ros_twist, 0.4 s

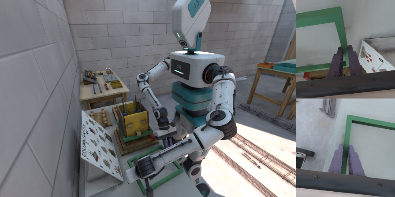R 326 240 786, 0 50 -87, 99 12 7, 14. L 546 265 788, 7 -54 -84, 99 13 0, 14. Base. Camera 632 719 1439, -32 -84 -44, -93 37 -3

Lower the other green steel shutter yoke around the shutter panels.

right_twist: {linear: {x: 0.003, y: -0.001, z: 0.212}, angular: {x: -0.01, y: -0.01, z: -0.05}}
right_gripper: {position: 0.000}
left_twist: {linear: {x: 0.004, y: -0.010, z: 0.209}, angular: {x: -0.01, y: 0.00, z: -0.05}}
left_gripper: {position: 0.000}
cmd_vel: {linear: {x: 0.000, y: 0.000}, angular: {z: 0.000}}
